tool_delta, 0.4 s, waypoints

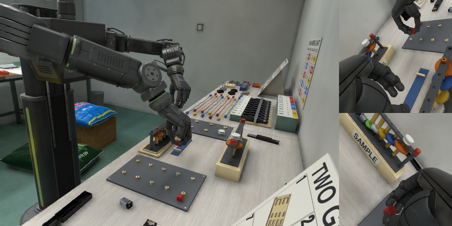R 40 284 579, 0 100 -1, 98 0 -20, 8, tips 13 28 104, 20 50 105, 5 49 105, -8 35 49, -18 34 44. L 34 240 790, -12 99 -7, -52 0 85, 18, tips 13 -24 104, 20 -55 106, 5 -55 105, -8 -34 55, -18 -33 50. Base. Camera 377, 2 33 95, 100 -6 0

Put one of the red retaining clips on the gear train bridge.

R535452482501500497492t499507498i499497499m500497499r500500501l500500501 L500500500500498500500t500500500i500500500m500500500r500500500l500500499 B500500500
